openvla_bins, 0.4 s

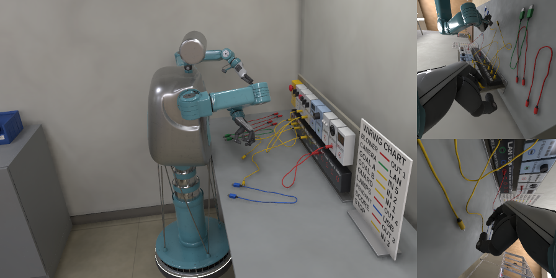R 164 32 1839, -30 94 -16, 83 18 -53, 11, tips 17 28 107, 17 66 108, 6 43 74. L 254 -320 2184, 73 59 35, -8 -43 90, 11, tips 18 -28 106, 17 -66 108, 7 -43 74. Base. Camera 921, -9 -89 -44

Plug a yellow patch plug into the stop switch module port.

129 138 133 127 127 128 31 128 128 128 128 128 128 128 128 128 128 128 128 128 128 128 30 128 128 128 128 128 128 128 128 128 128 128 128
